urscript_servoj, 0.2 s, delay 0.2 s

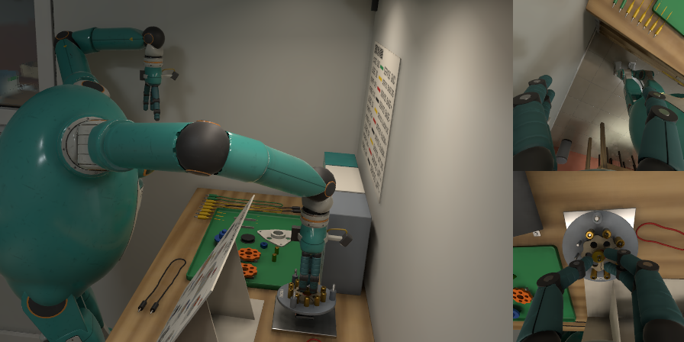R joints 98 90 -102 96 -75 66 -43, 454 -437 90, 2 3 -100, -43 -90 -4, 15, tips 0 -16 145, 12 16 147, -12 15 147. L joints 87 123 -50 132 -55 96 -53, 253 375 299, 0 0 -100, 0 -100 0, 126, tips 0 75 145, 12 -74 147, -12 -74 147. Torso joints 468. Base. Camera -59 -1386 691, 35 88 -31, 94 -34 7
servoj([1.7064, 1.5783, -1.7839, 1.6812, -1.3160, 1.1480, -0.7514]) # right
rq_move(225) # right
set_thumb([0.000, -0.016, 0.145]) # right
set_index([0.012, 0.016, 0.147]) # right
set_middle([-0.012, 0.015, 0.147]) # right
servoj([1.5102, 2.1452, -0.8669, 2.3066, -0.9648, 1.6780, -0.9242]) # left
rq_move(0) # left
set_thumb([0.000, 0.075, 0.145]) # left
set_index([0.012, -0.074, 0.147]) # left
set_middle([-0.012, -0.074, 0.147]) # left
set_torso([0.468])
set_base([0.000, 0.000, 0.0000])

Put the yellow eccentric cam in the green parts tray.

servoj([1.6938, 1.5726, -1.7861, 1.6789, -1.3199, 1.1326, -0.7507]) # right
rq_move(234) # right
set_thumb([0.000, -0.012, 0.145]) # right
set_index([0.012, 0.011, 0.147]) # right
set_middle([-0.012, 0.011, 0.147]) # right
set_base([0.000, 0.000, -0.0001])
